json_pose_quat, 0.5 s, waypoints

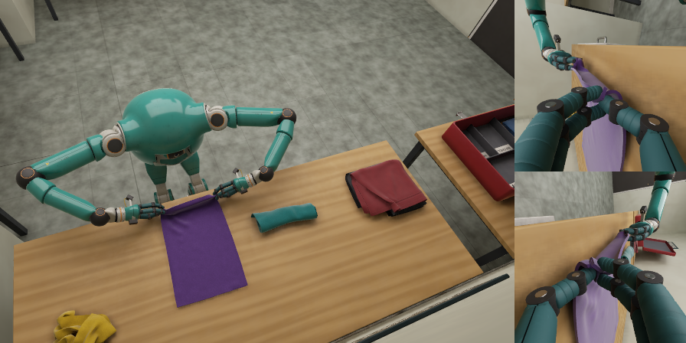R 422 -122 851, 3 94 -35, 6 34 94, 0, tips 0 -13 146, 12 5 146, -12 3 148. L 431 125 851, -4 -94 -34, -3 34 -94, 0, tips 0 7 144, 12 -5 147, -12 1 144. Base. Camera 1116 -74 2130, -48 27 -83, 37 92 8
{"right": {"position": [0.422, -0.122, 0.851], "rotation": [0.006, -0.035, -0.819, -0.572], "gripper": 0.000, "thumb": [0.000, -0.013, 0.146], "index": [0.012, 0.005, 0.146], "middle": [-0.012, 0.003, 0.148]}, "left": {"position": [0.431, 0.125, 0.851], "rotation": [0.025, 0.003, -0.818, 0.574], "gripper": 0.000, "thumb": [0.000, 0.007, 0.144], "index": [0.012, -0.005, 0.147], "middle": [-0.012, 0.001, 0.144]}, "base": [0.000, 0.000, 0.000]}

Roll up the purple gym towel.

{"right": {"position": [0.427, -0.122, 0.851], "rotation": [0.115, -0.181, -0.797, -0.564], "thumb": [0.000, 0.002, 0.139], "index": [0.012, -0.006, 0.141], "middle": [-0.012, -0.010, 0.141]}, "left": {"position": [0.435, 0.125, 0.851], "rotation": [0.132, 0.151, -0.800, 0.565], "thumb": [0.000, -0.003, 0.139], "index": [0.012, 0.006, 0.141], "middle": [-0.012, 0.005, 0.142]}}
